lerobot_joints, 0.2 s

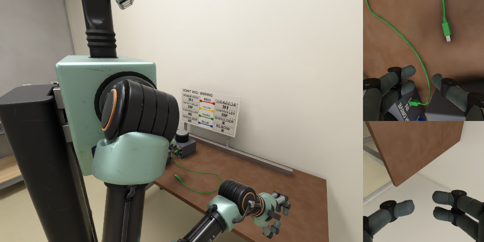R joints -22 16 130 -4 -57 2, 471 -309 237, 78 -14 -61, 62 26 74, 22, tips 0 -20 130, 12 19 131, -12 20 131. L joints -21 12 121 3 -74 -2, 401 295 125, 44 9 -90, -89 16 -42, 23, tips 0 21 145, 12 -19 147, -12 -19 146. Torso joints 885. Base. Camera 0 -498 717, 45 81 -38, 88 -48 2
{"right_j1.pos": -22.2, "right_j2.pos": 15.8, "right_j3.pos": 130.1, "right_j4.pos": -4.3, "right_j5.pos": -57.4, "right_j6.pos": 2.2, "right_grip.pos": 18, "right_thumb_x.pos": 0.0, "right_thumb_y.pos": -20.0, "right_thumb_z.pos": 129.8, "right_index_x.pos": 11.5, "right_index_y.pos": 18.9, "right_index_z.pos": 130.8, "right_middle_x.pos": -11.5, "right_middle_y.pos": 19.5, "right_middle_z.pos": 130.9, "left_j1.pos": -21.2, "left_j2.pos": 11.9, "left_j3.pos": 121.4, "left_j4.pos": 3.4, "left_j5.pos": -74.5, "left_j6.pos": -1.6, "left_grip.pos": 18, "left_thumb_x.pos": 0.0, "left_thumb_y.pos": 20.5, "left_thumb_z.pos": 145.3, "left_index_x.pos": 11.5, "left_index_y.pos": -19.1, "left_index_z.pos": 146.6, "left_middle_x.pos": -11.5, "left_middle_y.pos": -19.3, "left_middle_z.pos": 146.3, "t1.pos": 885.3, "forward.pos": 0.0, "left.pos": 0.0, "turn_left.pos": 0.0}

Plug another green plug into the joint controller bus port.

{"right_j1.pos": -22.3, "right_j2.pos": 15.8, "right_j3.pos": 130.1, "right_j4.pos": -4.3, "right_j5.pos": -57.4, "right_j6.pos": 2.3, "right_grip.pos": 18, "right_thumb_x.pos": 0.0, "right_thumb_y.pos": -20.3, "right_thumb_z.pos": 129.0, "right_index_x.pos": 11.5, "right_index_y.pos": 19.0, "right_index_z.pos": 130.1, "right_middle_x.pos": -11.5, "right_middle_y.pos": 19.2, "right_middle_z.pos": 130.7, "left_j1.pos": -16.5, "left_j2.pos": 5.9, "left_j3.pos": 116.6, "left_j4.pos": 2.6, "left_j5.pos": -83.8, "left_j6.pos": 6.7, "left_grip.pos": 18, "left_thumb_x.pos": 0.0, "left_thumb_y.pos": 21.0, "left_thumb_z.pos": 145.4, "left_index_x.pos": 11.5, "left_index_y.pos": -19.4, "left_index_z.pos": 146.5, "left_middle_x.pos": -11.5, "left_middle_y.pos": -19.8, "left_middle_z.pos": 146.3, "t1.pos": 885.2, "forward.pos": -0.1, "left.pos": -0.1, "turn_left.pos": 0.0}
